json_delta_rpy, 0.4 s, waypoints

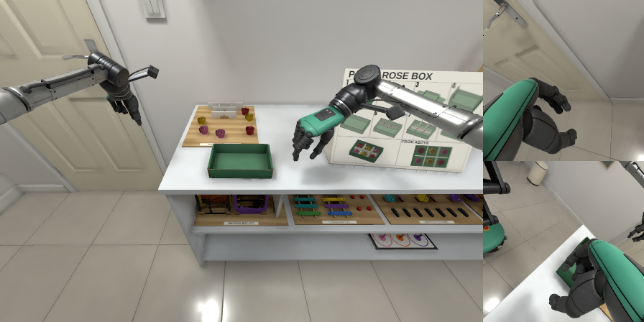R 574 -176 876, -5 13 -99, -31 94 14, 25, tips 14 19 125, 15 75 125, 7 43 74, -10 40 66, -22 40 59. L 768 381 885, 4 3 -100, -81 -58 -5, 31, tips 15 -25 124, 23 -68 125, 7 -73 125, -10 -40 66, -22 -40 59. Base. Head 0 27. Camera 202 0 1192, 74 0 -67, 0 -100 0

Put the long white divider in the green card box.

{"right": {"position": {"x": 0.1, "y": -0.1, "z": 0.0}, "thumb": {"thumb_x": 0.1, "thumb_y": -0.3, "thumb_z": 0.0}, "index": {"index_x": 0.0, "index_y": 0.1, "index_z": 0.0}, "middle": {"middle_x": -0.8, "middle_y": 0.0, "middle_z": 0.0}, "ring": {"ring_x": 0.0, "ring_y": 0.1, "ring_z": 0.1}, "little": {"little_x": -0.1, "little_y": -0.1, "little_z": 0.1}}, "left": {"position": {"x": 0.3, "y": -0.2, "z": -0.1}, "grip": 0.20, "thumb": {"thumb_x": 0.0, "thumb_y": -5.0, "thumb_z": -0.5}, "index": {"index_x": 0.0, "index_y": 4.0, "index_z": -0.5}, "middle": {"middle_x": 0.0, "middle_y": 6.5, "middle_z": -0.5}, "ring": {"ring_x": 0.0, "ring_y": 0.0, "ring_z": -0.2}, "little": {"little_x": 0.2, "little_y": 0.0, "little_z": 0.0}}, "base": {"forward": 0.4, "left": 1.7, "turn_left": -0.2}, "head": {"pan": -0.1, "tilt": -0.1}}
